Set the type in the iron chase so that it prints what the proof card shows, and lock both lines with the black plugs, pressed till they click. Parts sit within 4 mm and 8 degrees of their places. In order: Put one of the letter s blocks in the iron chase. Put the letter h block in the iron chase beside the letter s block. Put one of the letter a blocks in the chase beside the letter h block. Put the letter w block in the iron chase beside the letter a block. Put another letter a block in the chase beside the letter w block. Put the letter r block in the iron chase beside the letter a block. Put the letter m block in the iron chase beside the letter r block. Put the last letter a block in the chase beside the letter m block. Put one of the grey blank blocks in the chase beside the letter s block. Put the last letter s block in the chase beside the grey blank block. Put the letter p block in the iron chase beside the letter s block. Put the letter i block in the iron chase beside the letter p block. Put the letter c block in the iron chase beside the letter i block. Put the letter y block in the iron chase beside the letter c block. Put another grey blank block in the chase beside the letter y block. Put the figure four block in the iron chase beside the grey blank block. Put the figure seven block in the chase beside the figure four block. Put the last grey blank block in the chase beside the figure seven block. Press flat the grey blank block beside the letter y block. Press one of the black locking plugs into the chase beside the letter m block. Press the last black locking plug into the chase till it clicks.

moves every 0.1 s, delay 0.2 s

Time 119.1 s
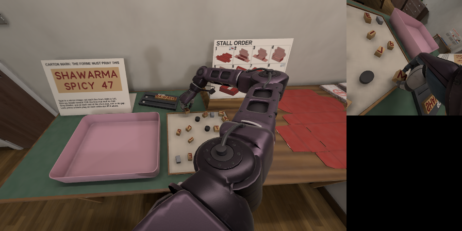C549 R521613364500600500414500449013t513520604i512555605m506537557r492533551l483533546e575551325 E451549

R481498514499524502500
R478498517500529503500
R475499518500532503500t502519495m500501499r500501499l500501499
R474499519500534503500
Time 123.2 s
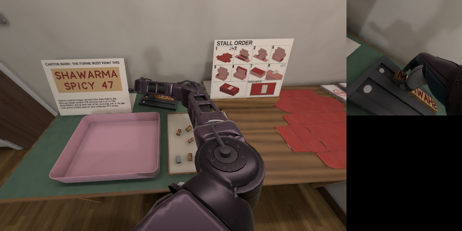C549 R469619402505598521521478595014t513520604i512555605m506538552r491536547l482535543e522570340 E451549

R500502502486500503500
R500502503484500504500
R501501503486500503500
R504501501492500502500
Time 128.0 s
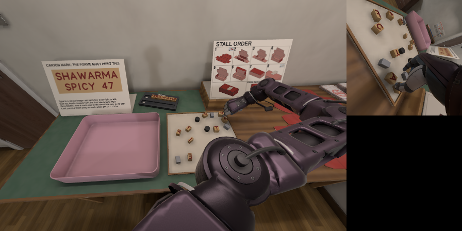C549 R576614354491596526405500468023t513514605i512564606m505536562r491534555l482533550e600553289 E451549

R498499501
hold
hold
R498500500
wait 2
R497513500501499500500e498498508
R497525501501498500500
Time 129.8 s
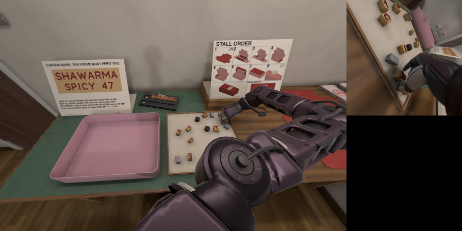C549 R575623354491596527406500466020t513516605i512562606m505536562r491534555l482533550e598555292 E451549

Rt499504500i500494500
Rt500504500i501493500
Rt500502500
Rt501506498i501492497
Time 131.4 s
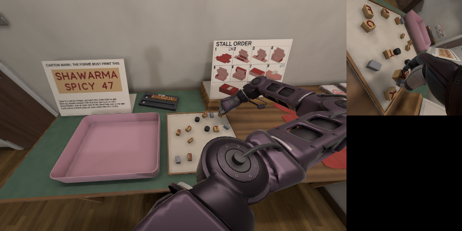C549 R567613355491596526406500465010t513522604i514553605m505537555r492534550l482533545e598551292 E451549

R427500506500497500500t503518494m500501499r500501499l500501499
R427500508500497501500
R430500508500497501500
R436501506500497501500
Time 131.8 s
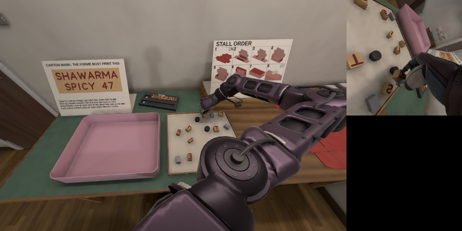C549 R541613358490596526408501461010t513522604i514553605m505537553r492535548l482534543e594550302 E451549

R445503504500497500500r500501499l500501500
R456506503
R468507503501499500500
R480505502501499501500
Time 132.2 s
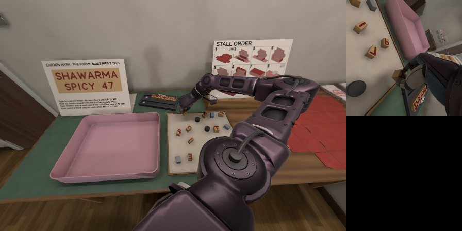C549 R516613360489596525410500457010t514523604i514553606m505538553r492535547l482535543e584551316 E451549

R490502500
R496500499
hold
hold
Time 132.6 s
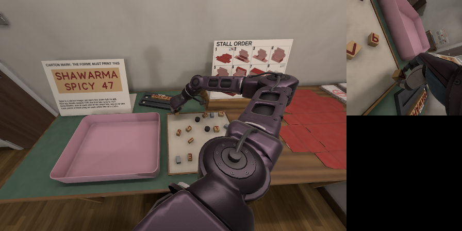C549 R507616361488596525410500456010t514523604i514553606m505538553r492536547l482535543e579552322 E451549

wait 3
R500500499
hold
hold
Rt503518494
hold
hold
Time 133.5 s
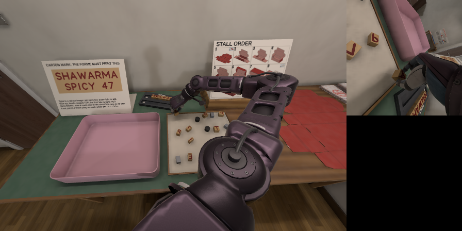C549 R506616361488596525410500456010t514523604i514553606m505538553r492536547l482535543e579552322 E451549

R501508500500500499500
R501516501
R501518501
R500514500
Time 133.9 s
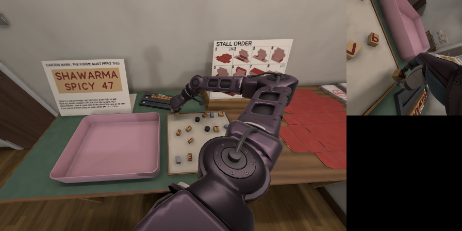C549 R507618361488596525410500456010t515523604i514553606m505538553r492536547l482535543e578552323 E451549

R500508498
hold
hold
hold
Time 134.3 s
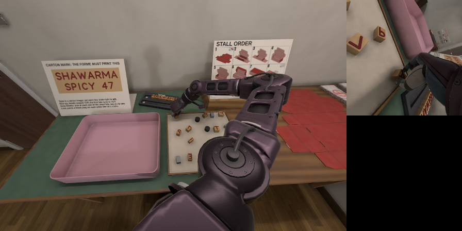C549 R507623361488596525410501456010t515523604i514553606m505538553r492536547l482535543e577552323 E451549

R499499500t501509498i500491497
Rt500499500i500499500
R499498499t500498500i500502500
Rt500496500i501504500
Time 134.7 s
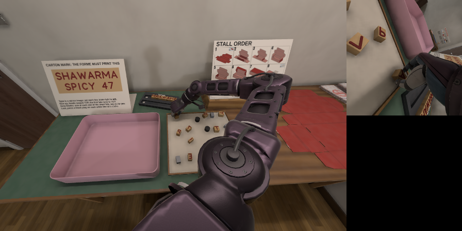C549 R507623361488596525410501456011t515522604i514553606m505538553r492536547l482535543e577552323 E451549

Rt499491500i500512500m500499502r500500501l500500501
R499496500t498490500i499512500m500500505r500497503l501497503
R499485500t498495500i499508500m500500505r500498505l500499503
R499475499i499502499m500500505r500499503l501498505
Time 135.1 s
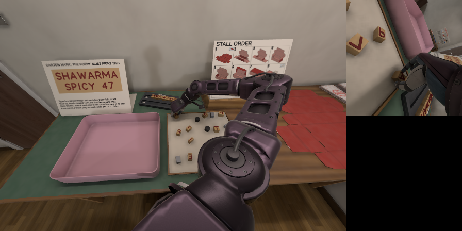C549 R507622361488596525410501456021t515516604i514561606m505537554r492536547l481535543e577552323 E451549

R500476498500501500500m500500504r500500502
R500482498499503499500m500499504r500500502l500499503
R498490499497508499500
R498495500495514498500r500500502l500500501
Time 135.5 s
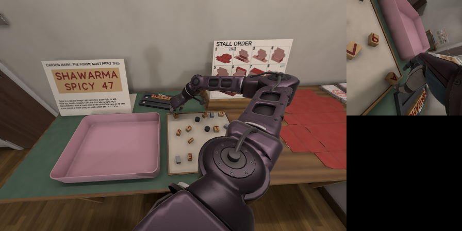C549 R507614361488596525410501457026t513513604i513566605m505537560r492534552l482533548e579551322 E451549

R498499501493520498500r500500502l501500501
R499499501491525498500
R499499501490530499500r500500502
R499499500489532499500
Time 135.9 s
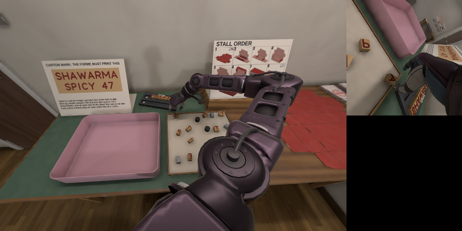C549 R507612361496598519403500477026t513513604i513566605m505536562r492534554l482532550e580551321 E451549

R499500500488533501500
R500500501488534502500e504501496
R500499501489534504500
R500499500489534505500
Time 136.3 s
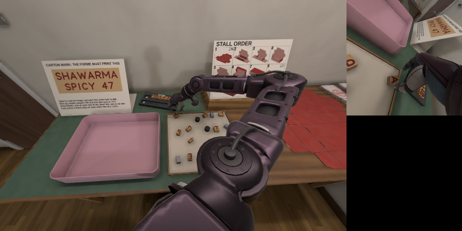C549 R507612361501600504402500520026t513513604i513566605m505536562r492534556l483532550e581550320 E451549

R500499500490534506500
R500500501490533507500
R500501501492531508500
R501501500493528508500
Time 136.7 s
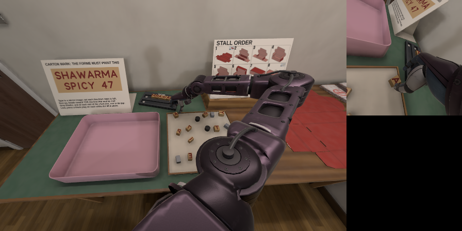C549 R507611361493599491421500562026t513513604i513566605m505536562r492534556l483532550e583548318 E451549

R500501499495523507500
R500502499497518505500
R500502500498512503500
R499501500499507502500
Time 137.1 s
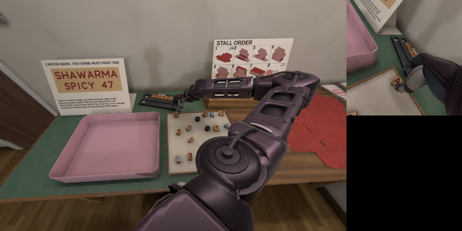C549 R507612362478597487450500587026t513513604i513566605m505536562r492534556l483532550e584548316 E451549

R499501499499503501500
R499500499
hold
hold
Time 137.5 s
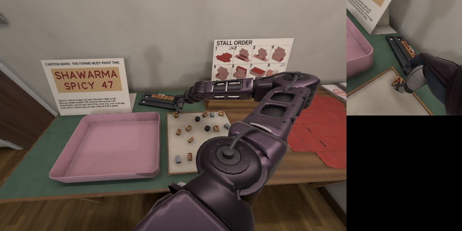C549 R507612362476596487456500590026t513513604i513566605m505536562r492534556l483532550e584548316 E451549

hold
R500514501500501500500
R500526502500502500500
R500527501
R500518499
